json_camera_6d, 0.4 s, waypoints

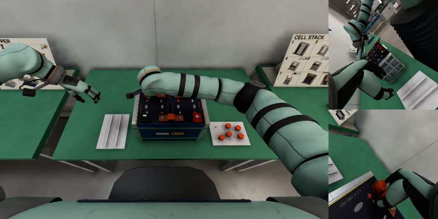R -73 -68 600, -2 54 84, -21 -83 52, 25, tips 13 16 105, 10 72 105, 5 37 62. L -294 -35 524, 0 54 84, -100 1 -1, 38, tips 13 -14 104, 18 -65 105, 3 -65 105. Base. Head 0 54. Camera 704, 0 -54 -84
{"right": {"position": [-0.073, -0.068, 0.600], "rotation": [-0.978, 0.162, -0.130, -0.206, -0.826, 0.525], "gripper": 0.025, "thumb": [0.013, 0.016, 0.105], "index": [0.010, 0.072, 0.105], "middle": [0.005, 0.037, 0.062]}, "left": {"position": [-0.294, -0.035, 0.524], "rotation": [0.013, 0.840, -0.542, -1.000, 0.011, -0.006], "gripper": 0.038, "thumb": [0.013, -0.014, 0.104], "index": [0.018, -0.065, 0.105], "middle": [0.003, -0.065, 0.105]}, "base": [0.000, 0.000, 0.000], "head": [-0.001, 0.950]}

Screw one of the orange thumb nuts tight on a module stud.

{"right": {"position": [-0.075, -0.066, 0.599], "rotation": [-0.977, 0.165, -0.136, -0.213, -0.823, 0.527], "gripper": 0.010, "thumb": [0.013, 0.017, 0.105], "index": [0.015, 0.053, 0.104], "middle": [0.005, 0.037, 0.062]}, "left": {"position": [-0.294, -0.035, 0.524], "rotation": [0.013, 0.840, -0.542, -1.000, 0.011, -0.007], "gripper": 0.038, "thumb": [0.013, -0.014, 0.104], "index": [0.018, -0.065, 0.105], "middle": [0.003, -0.064, 0.105]}, "base": [0.000, 0.000, 0.000], "head": [-0.001, 0.950]}
